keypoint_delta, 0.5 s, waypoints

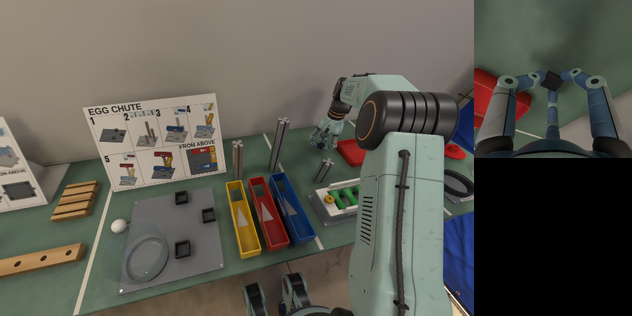R 367 538 562, 0 100 0, -38 0 93, 30, tips 0 -22 146, 20 11 146, -22 12 146. Base. Head -12 48. Camera 574, 0 74 67, 100 0 0

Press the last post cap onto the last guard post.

R501491500494499513505500486t500508496i488494494m512494495 B500500500 E501500
